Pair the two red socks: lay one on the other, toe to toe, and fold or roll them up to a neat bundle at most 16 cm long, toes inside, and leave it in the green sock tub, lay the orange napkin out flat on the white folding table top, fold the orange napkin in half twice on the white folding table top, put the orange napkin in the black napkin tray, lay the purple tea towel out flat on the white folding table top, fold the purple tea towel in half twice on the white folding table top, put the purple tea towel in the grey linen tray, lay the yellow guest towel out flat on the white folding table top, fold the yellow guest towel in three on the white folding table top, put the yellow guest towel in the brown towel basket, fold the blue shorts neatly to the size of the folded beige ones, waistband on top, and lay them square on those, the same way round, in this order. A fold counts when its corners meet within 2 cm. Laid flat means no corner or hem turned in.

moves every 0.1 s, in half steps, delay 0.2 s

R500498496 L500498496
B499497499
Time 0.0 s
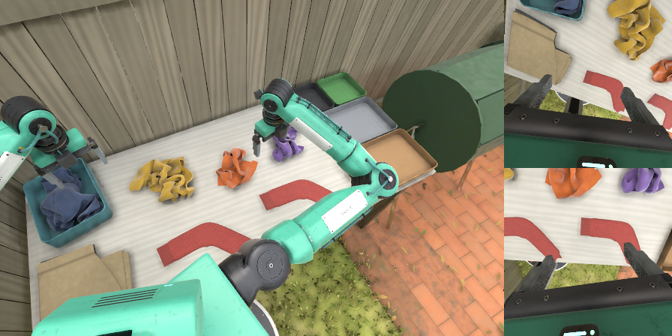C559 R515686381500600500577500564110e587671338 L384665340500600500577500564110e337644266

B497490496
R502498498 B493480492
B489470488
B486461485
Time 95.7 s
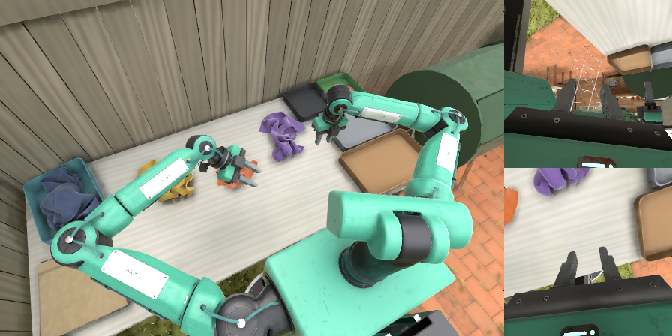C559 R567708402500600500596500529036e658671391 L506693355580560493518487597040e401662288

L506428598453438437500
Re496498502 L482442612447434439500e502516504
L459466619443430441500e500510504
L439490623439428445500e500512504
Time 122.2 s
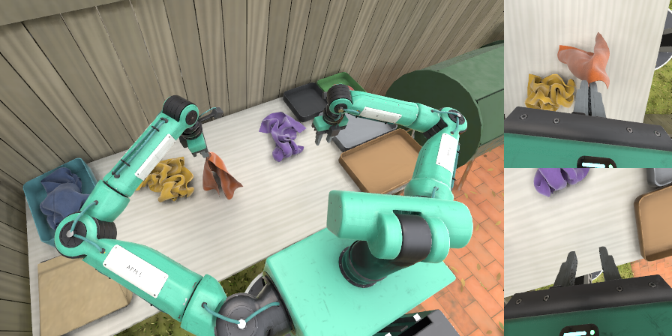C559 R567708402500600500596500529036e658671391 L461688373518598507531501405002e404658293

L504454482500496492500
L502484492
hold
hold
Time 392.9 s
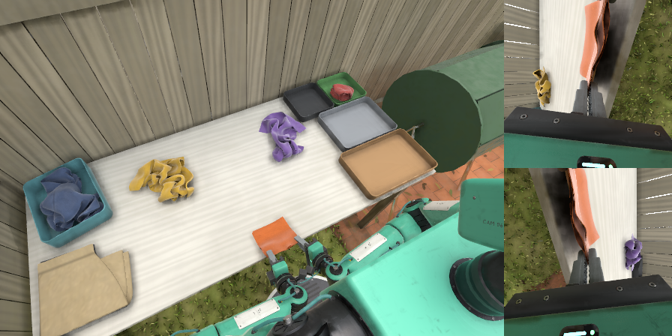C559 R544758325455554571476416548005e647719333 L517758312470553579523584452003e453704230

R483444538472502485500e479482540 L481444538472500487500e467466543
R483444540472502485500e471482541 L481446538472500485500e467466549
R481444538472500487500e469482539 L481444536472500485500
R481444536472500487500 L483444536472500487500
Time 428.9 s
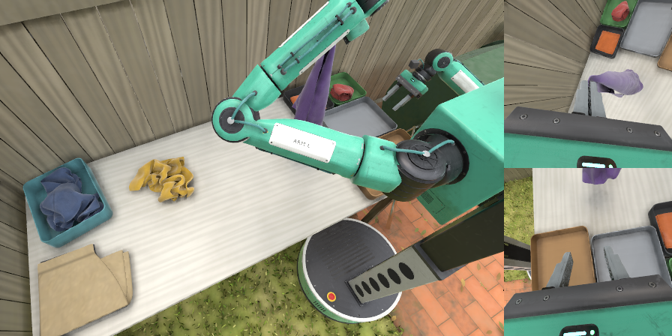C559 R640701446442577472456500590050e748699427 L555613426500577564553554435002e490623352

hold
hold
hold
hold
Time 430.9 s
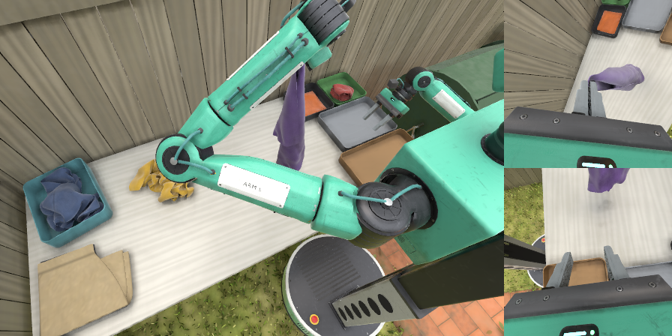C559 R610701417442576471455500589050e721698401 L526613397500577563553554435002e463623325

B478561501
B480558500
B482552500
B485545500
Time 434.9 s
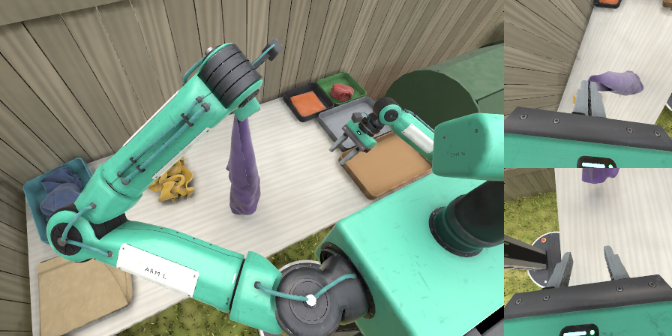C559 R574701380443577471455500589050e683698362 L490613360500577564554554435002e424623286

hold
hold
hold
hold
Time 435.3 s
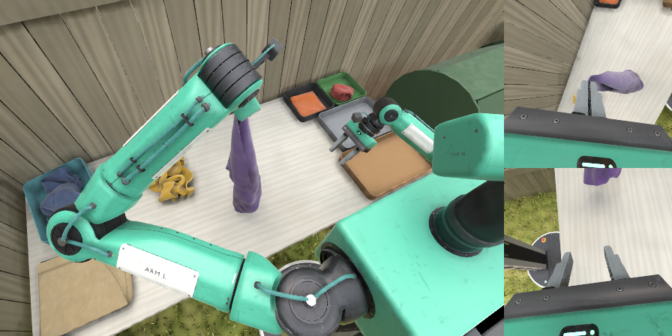C559 R574701380443577471455500589050e683698362 L490613360500577564554554435002e424623286

hold
hold
hold
hold
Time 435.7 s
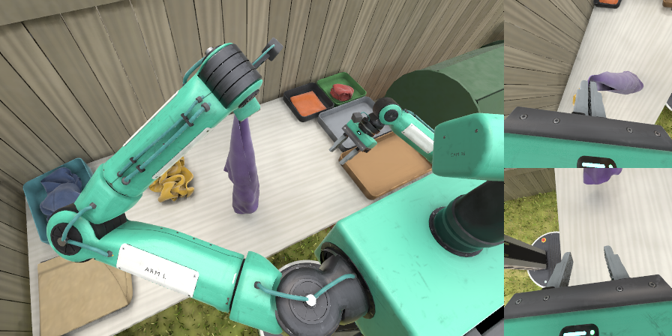C559 R574701380443577471455500589050e683698362 L490613360500577564554554435002e424623286

hold
hold
hold
hold
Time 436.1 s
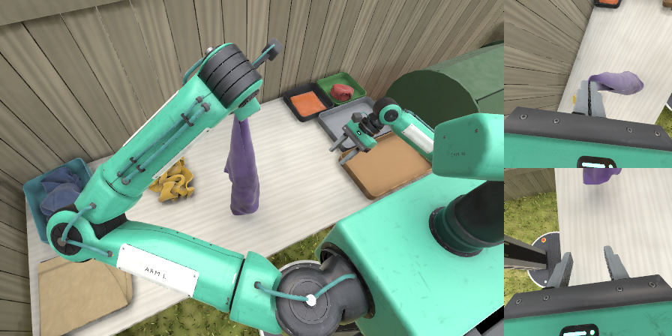C559 R574701380443577471455500589050e683698362 L490613360500577564554554435002e424623286

hold
hold
hold
hold
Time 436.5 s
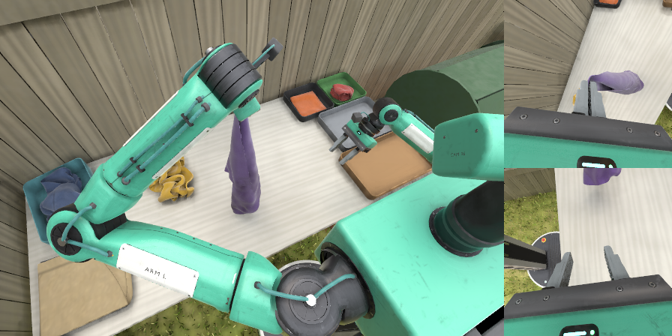C559 R574701380443577471455500589050e683698362 L490613360500577564554554435002e424623286

hold
hold
hold
hold
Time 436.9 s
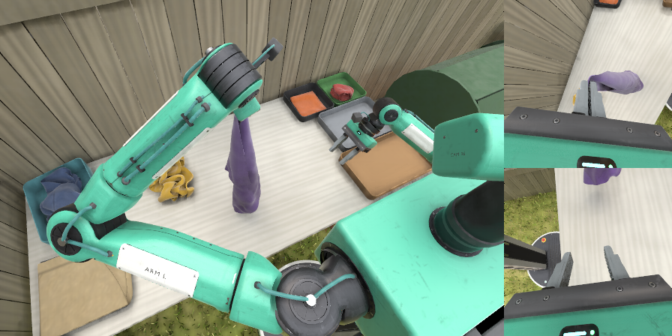C559 R574701380443577471455500589050e683698362 L490613360500577564554554435002e424623286

hold
hold
hold
hold
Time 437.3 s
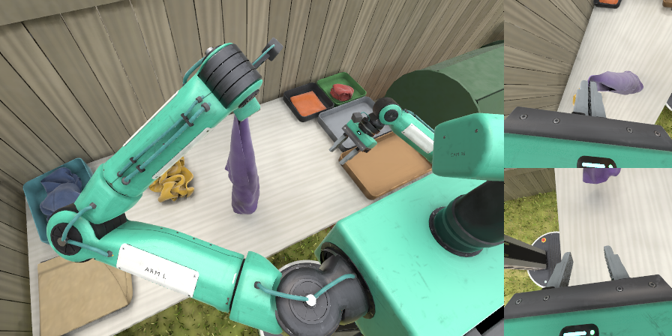C559 R574701380443577471455500589050e683698362 L490613360500577564554554435002e424623286

hold
hold
hold
hold
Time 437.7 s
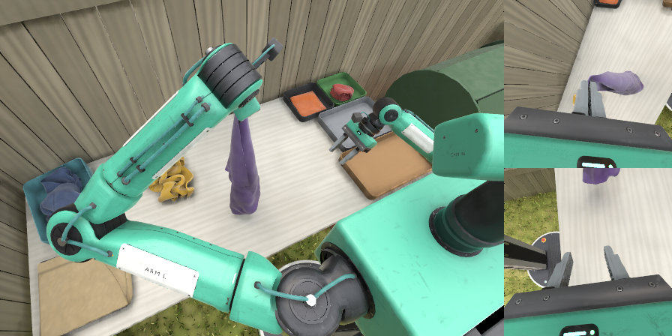C559 R574701380443577471455500589050e683698362 L490613360500577564554554435002e424623286

hold
hold
hold
hold
hold
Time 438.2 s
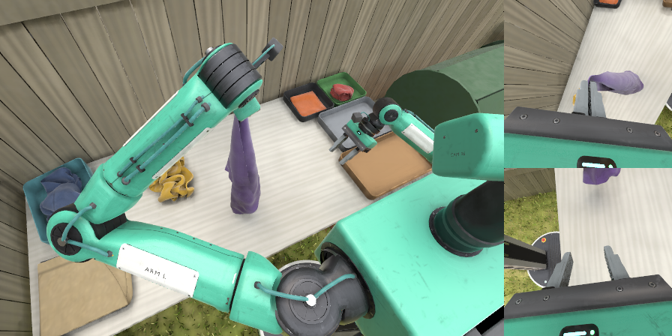C559 R574701380443577471455500589050e683698362 L490613360500577564554554435002e424623286

hold
hold
hold
R492498500498500504500 L502500500496490498500e502482502
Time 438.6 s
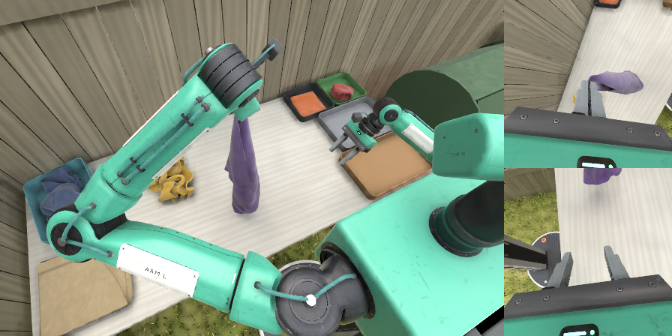C559 R574701380443577471455500589050e683698362 L490613360500577564554554435002e424623286

R484498502498500506504 L502504502490480496500e504462502
R482498502498500508500 L504504502488476494500e506454502
R482498502496500508500 L504502502490474494500e508456504
R482496502496500508500 L502500500490474496500e508456504
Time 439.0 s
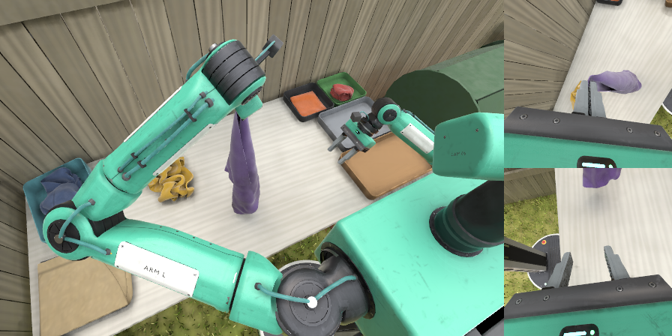C559 R572701380441575470455500589054e681699362 L490613360497579561559550437002e425619286

R482498502496500508500 L502502500488476496500e510456504
R480498502498500508500 L502502500488476494500e510456502
R480496504498500506500 L502502500490476494500e510458502
R482496504496500506500 L502504500490476494500e512458502
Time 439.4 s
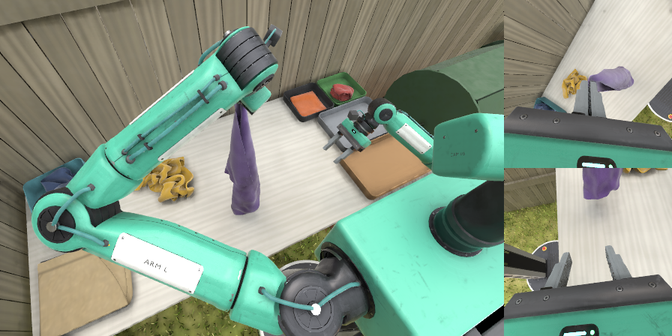C559 R568700381437571468455500589054e678702362 L490614361489584553572543445002e427609287

R482496502496500508500 L504504500488476494500e514460506
R482498502496502508500 L506502502488476496500e516468514
R482498504498502508504 L506500502490476496500e516468514
R480498504498500508500 L504504500490474494500e516464506
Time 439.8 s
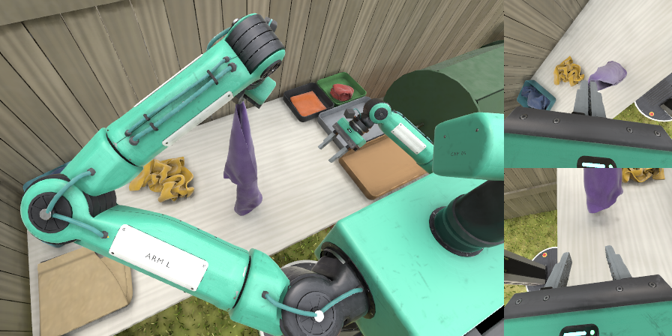C559 R564700382433566466455500589054e675704361 L490616362485589543583535456002e429600287

R480496504496500508500 L504504500490474494500e516462504
R482496504496500508500 L504504498488476494500e518472510
R482496504498500508500 L504502500488476494500e518472510
R482496502498500508500 L504502502490476496500e520466506
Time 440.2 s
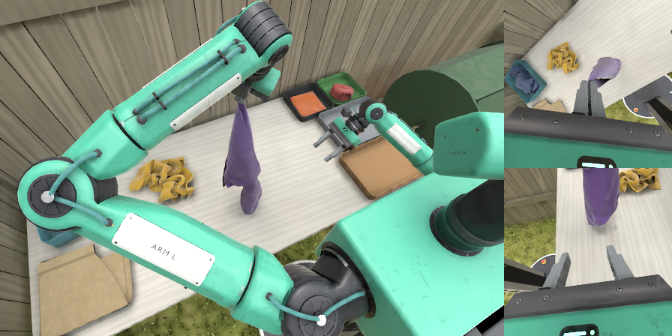C559 R560700384429561465456500590058e671706361 L491617363481593532591529470002e433593289

R482496502496500508503 L504500500490476496500e520464504
R482498502496500508500 L506500498490476494500e518474510
R482498502496500508497 L506502500490476494500e516484516
R480498504496500506500 L504504500488476494500e518480514
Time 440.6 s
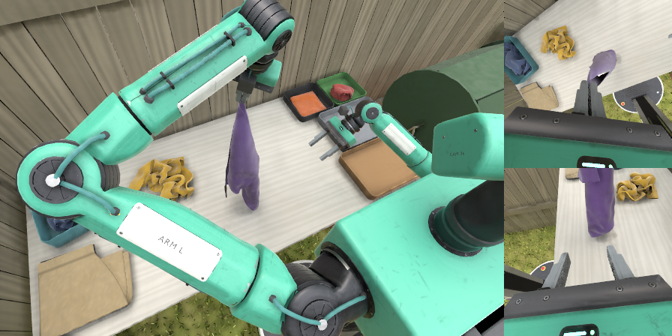C559 R556699385426556463455500589061e668708360 L492617364480596521596523484002e437585290

R480498504498502506500 L506502500488476496500e520474508
R482496504498502508500 L506502498490474496500e518480510
R484496504496500508500 L508502498490474494500e514490516
R482494504496500508500 L506502500490476494500e512494518
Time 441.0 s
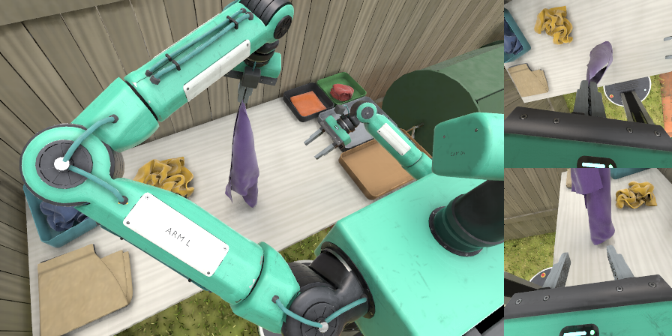C559 R551699386423551462456500590058e664710360 L493618364481598509598519500002e440581292

R480496502498500508505 L504502502488476494500e516488516
R482498502498500508500 L506502500488476496500e518488514
R484496502496500508497 L508500500490478496500e514494514
R490496500 L506500498494486498500
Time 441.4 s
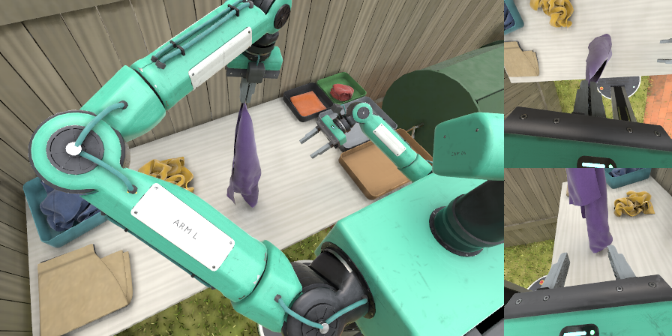C559 R547699387420546461456500590063e660712359 L494619365485599498597515517002e443578295

L502498498498494498500
hold
R500498498 L500498496
hold
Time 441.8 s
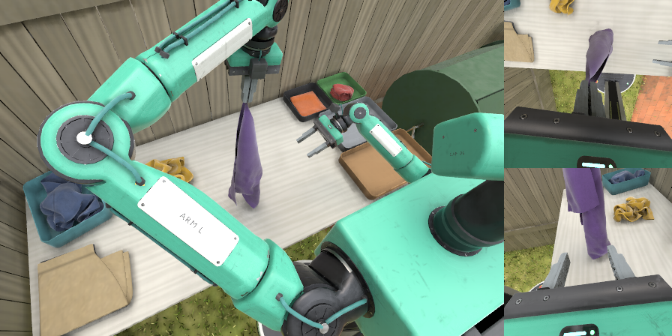C559 R545698387419542460456500590060e658713359 L495620365488599491595514527002e445577297

hold
hold
hold
hold
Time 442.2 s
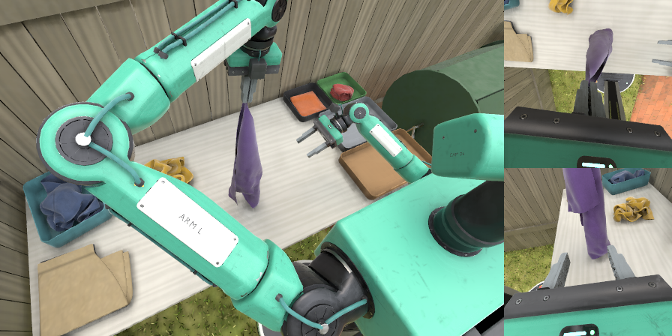C559 R545698387419542460456500590060e658713359 L495620365488599491595514527002e445577297

hold
hold
hold
hold
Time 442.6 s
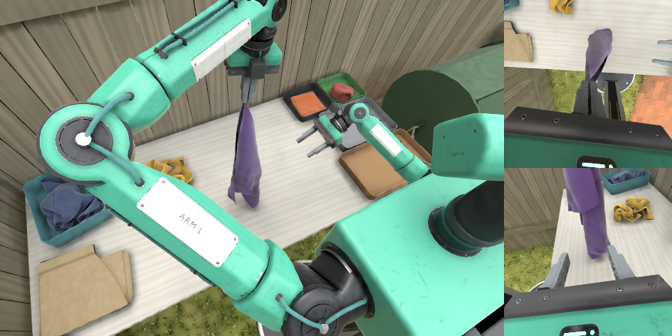C559 R545698387419542460456500590060e658713359 L495620365488599491595514527002e445577297

hold
hold
hold
hold
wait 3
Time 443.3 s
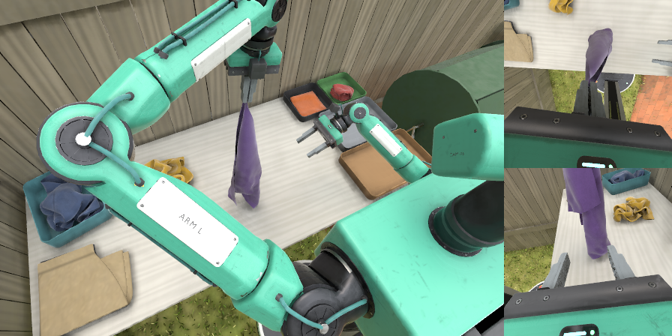C559 R545698387419542460456500590060e658713359 L495620365488599491595514527002e445577297

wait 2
L500498498500502500500
R500500498 L500498498500510500500
R498500498 L500496498500520500500
R496502496500498500500 L500496496500526500500
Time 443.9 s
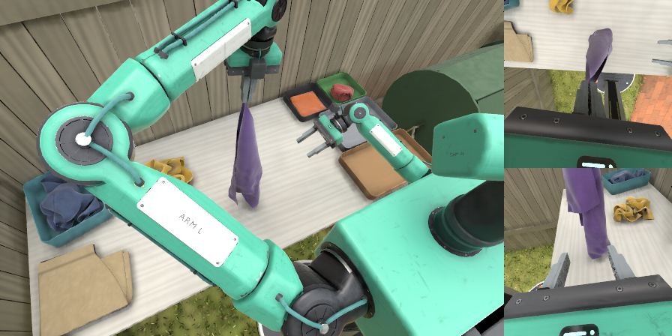C559 R545698387419542460456500590060e658713359 L495620365488599491595514526002e445577297

R496500496500498502500 L502496496500528500500e502492496
R496500498500498502500 L500496496500526500500e508480490
R498500498 L502494498502526500500e506486492
R498500496500498500500 L502496498502526500500
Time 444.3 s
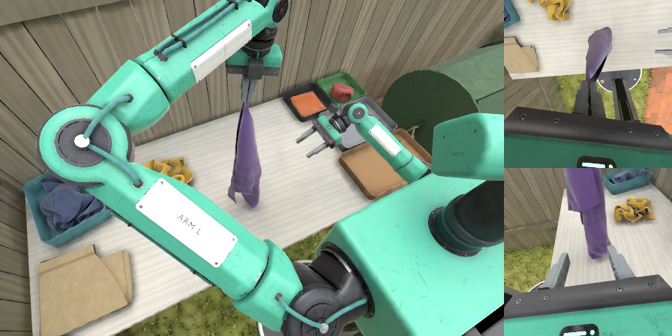C559 R544699387419542459455500589060e658713359 L494619365487599493599514509002e445577296

R496500498 L500496498500528500500
R496502498500498502500 L500496498500528500500
R496502498 L500498496500528500500
R496500498498498502500 L500496496500526500500
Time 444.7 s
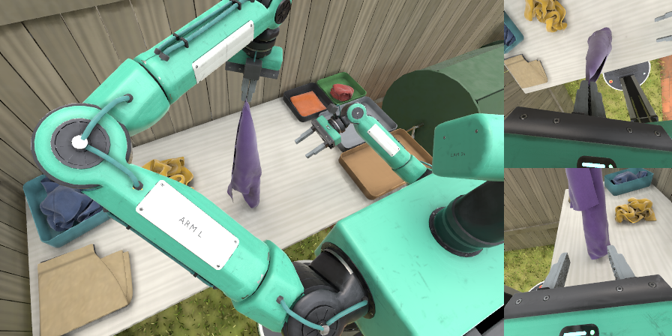C559 R543699387419542458454500589060e657713359 L495619365486599496599514490002e445576295

R496500498 L500494496500526500500
R498502498500498500500 L500496496500526500500
R498500498 L502496496500526500500
R498500498500498500500 L500496498500526500500e498502500
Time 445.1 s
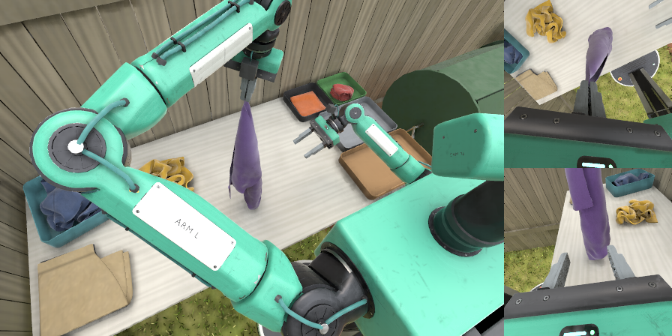C559 R542700387419540457453500588060e655714359 L494618365485599499595514471002e443578295

R496500498 L500496498500528500500
R498500498500498502500 L500496496500528500500
R498500498 L502496496500526500500
R498502498 L502496498500526500500
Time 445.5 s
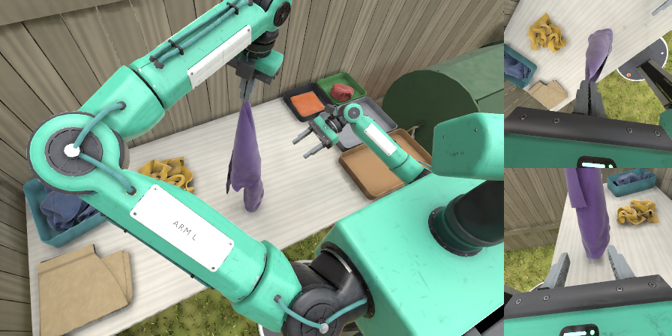C559 R542700387420540456452500587060e655714360 L494618365486599502587514452002e442579294

R496502498500498500500 L502496498500528500500
L502496498502528500500
R496500498500498502500 L500496498502526500500
R496500498 L500496496500526500500
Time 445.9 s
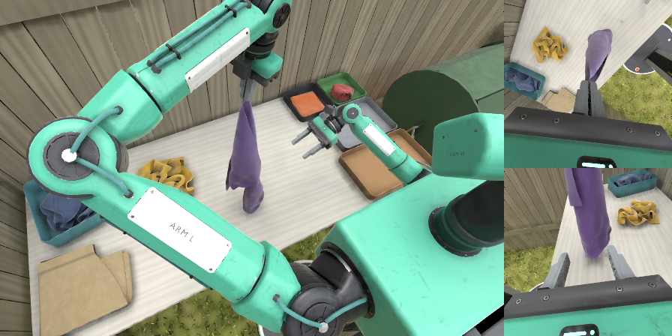C559 R541701387420539455451500587060e654714360 L494617365486599505576514436002e441581294

R496500498500498502500 L502496496500526500500e496504500
R498500498 L502496498500528500500e498504498
R498500498498498500500 L502496498500528502500
R496500498 L502496496500526500500
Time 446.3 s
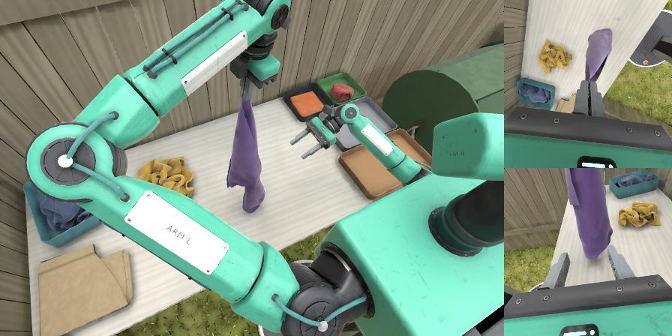C559 R540701387420539453449500586060e653714360 L494617365488599508562514422002e440582294

R496500498500498502500 L502496498500524500500
L502498498500516500500
R502500498
hold
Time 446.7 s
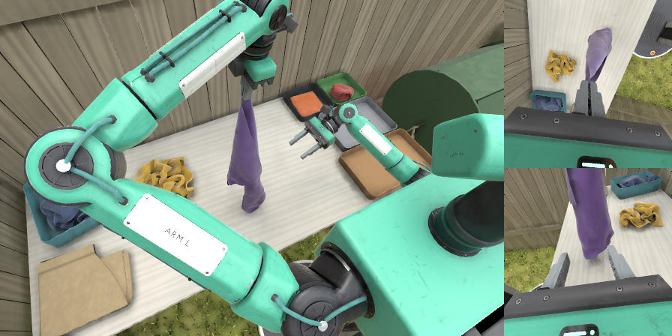C559 R539702387421538452448500586060e652714360 L494616365489599510545514412002e439584293

hold
hold
hold
hold
